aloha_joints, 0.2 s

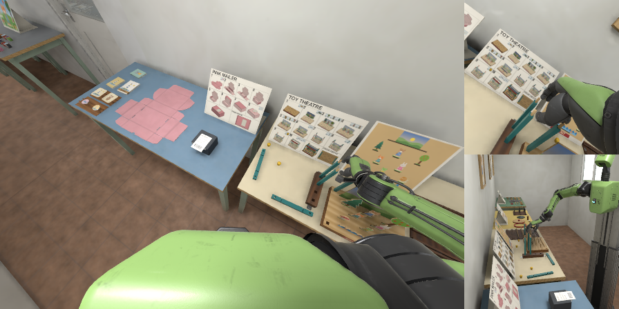R joints -38 75 117 -48 93, 401 -452 1046, 20 -10 -98, 86 -45 22, 38, tips 16 43 123, 21 94 125, 4 98 125, -9 33 67. Torso joints 900. Base. Camera 117 1 1639, 51 2 -86, 3 -100 0
[-0.662, 1.311, 2.045, -0.846, 1.620, 0.39, 0.016, 0.043, 0.123, 0.021, 0.094, 0.125, 0.004, 0.098, 0.125, -0.009, 0.033, 0.067, 0.900, 0.000, 0.000, 0.000]

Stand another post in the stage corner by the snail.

[-0.684, 1.359, 2.058, -0.854, 1.671, 0.39, 0.016, 0.043, 0.123, 0.021, 0.094, 0.125, 0.004, 0.099, 0.125, -0.009, 0.033, 0.067, 0.889, 0.000, 0.000, 0.000]
